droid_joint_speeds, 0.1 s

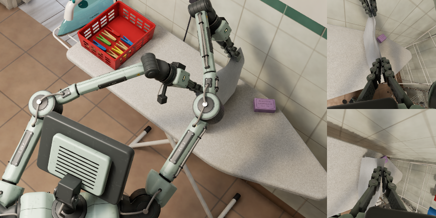R joints 125 40 -120 46 73 -115 28, 586 -577 1085, -22 -59 -78, -58 -57 59, 4. L joints 111 -22 -74 56 -75 59 -132, 445 -436 1087, 5 -74 -67, -57 -57 59, 3. Torso joints 270. Camera -446 -124 2397, 53 -11 -84, -10 -99 7

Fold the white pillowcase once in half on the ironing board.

[-0.01, -0.01, 0.00, -0.01, 0.00, 0.00, 0.00, 0.94, 0.00, 0.00, 0.00, 0.00, 0.00, 0.00, 0.00, 0.95, 0.000]
